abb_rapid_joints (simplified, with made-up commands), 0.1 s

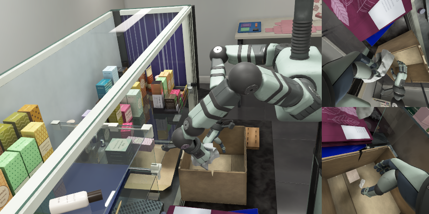R joints 92 15 59 112 37 25 -25, 374 37 201, -31 13 -94, 86 46 -22, 65, tips 13 1 104, 18 79 105, 3 79 105, -10 79 102. L joints 138 36 0 104 -2 -60 97, 415 225 357, 4 -93 -36, 55 -28 79, 0, tips 7 -40 102, 18 -38 104, 3 -47 109, -10 -38 103. Torso joints 822. Base. Camera 269 1230 1093, 24 -85 -46, -97 -21 -11
T_ROB_R: MoveAbsJ [92.4,15.1,59.3,112.2,37.3,25.3,-24.5], v10, fine, tool0;
T_ROB_R: g_MoveTo 65.4;
T_ROB_R: Set_thumb [12.8,0.6,104.1];
T_ROB_R: Set_index [17.8,78.5,105.3];
T_ROB_R: Set_middle [3.4,78.6,105.1];
T_ROB_R: Set_ring [-10.4,79.3,102.2];
T_ROB_L: MoveAbsJ [138.3,35.6,-0.1,103.9,-2.3,-59.5,96.6], v10, fine, tool0;
T_ROB_L: g_MoveTo 0.0;
T_ROB_L: Set_thumb [7.1,-39.8,102.3];
T_ROB_L: Set_index [17.7,-38.4,104.2];
T_ROB_L: Set_middle [2.6,-46.5,109.1];
T_ROB_L: Set_ring [-10.4,-38.3,102.5];
Set_torso [821.8];
Set_base [0.0,0.0,0.0];

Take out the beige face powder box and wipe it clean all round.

T_ROB_R: MoveAbsJ [88.9,16.4,61.2,113.7,37.5,32.6,-9.5], v150, fine, tool0;
T_ROB_R: g_MoveTo 66.4;
T_ROB_R: Set_thumb [12.9,-0.1,104.0];
T_ROB_R: Set_index [17.8,78.1,105.6];
T_ROB_R: Set_middle [3.4,78.9,105.1];
T_ROB_R: Set_ring [-10.5,78.8,102.2];
T_ROB_L: MoveAbsJ [138.3,35.6,-0.1,103.8,-2.3,-59.6,96.6], v10, fine, tool0;
T_ROB_L: Set_thumb [16.0,-64.2,88.7];
T_ROB_L: Set_index [15.3,-23.6,96.3];
T_ROB_L: Set_middle [4.5,-29.1,99.5];
T_ROB_L: Set_ring [-10.4,-38.4,102.4];
Set_base [0.0,0.1,0.0];
